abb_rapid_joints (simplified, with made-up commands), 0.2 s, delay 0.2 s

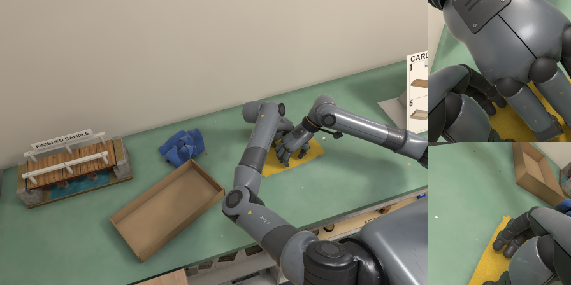R joints 41 32 -39 98 75 -76 -38, 540 -13 26, -1 0 -100, -1 100 0, 43, tips 17 17 123, 26 76 125, 6 76 124, -15 77 121. L joints 58 25 -47 71 84 -71 -48, 626 -15 25, 0 0 -100, -1 100 0, 43, tips 17 -17 123, 26 -76 125, 6 -76 124, -15 -77 121. Torso joints 656. Camera -50 464 1027, 60 -19 -77, -38 -92 -7
T_ROB_R: MoveAbsJ [40.6,32.4,-39.4,98.5,75.5,-76.2,-37.9], v10, fine, tool0;
T_ROB_R: g_MoveTo 42.7;
T_ROB_R: Set_thumb [16.8,17.0,123.3];
T_ROB_R: Set_index [26.2,76.1,124.6];
T_ROB_R: Set_middle [5.6,76.3,124.2];
T_ROB_R: Set_ring [-15.3,77.2,121.3];
T_ROB_L: MoveAbsJ [57.7,24.7,-46.6,70.6,83.9,-70.6,-47.6], v10, fine, tool0;
T_ROB_L: g_MoveTo 43.2;
T_ROB_L: Set_thumb [16.6,-16.6,123.1];
T_ROB_L: Set_index [26.2,-76.3,124.7];
T_ROB_L: Set_middle [5.6,-76.4,124.5];
T_ROB_L: Set_ring [-15.3,-76.9,121.4];
Set_torso [656.0];

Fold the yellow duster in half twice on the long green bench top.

T_ROB_R: MoveAbsJ [40.0,32.1,-40.0,97.7,74.9,-75.3,-38.7], v50, fine, tool0;
T_ROB_R: g_MoveTo 42.6;
T_ROB_R: Set_thumb [16.9,16.9,123.3];
T_ROB_R: Set_index [26.3,76.2,124.6];
T_ROB_R: Set_middle [5.6,76.3,124.1];
T_ROB_L: MoveAbsJ [57.2,24.1,-46.9,69.4,83.6,-70.0,-48.6], v50, fine, tool0;
T_ROB_L: Set_thumb [16.7,-16.5,123.1];
T_ROB_L: Set_index [26.3,-76.3,124.7];
T_ROB_L: Set_middle [5.6,-76.5,124.4];
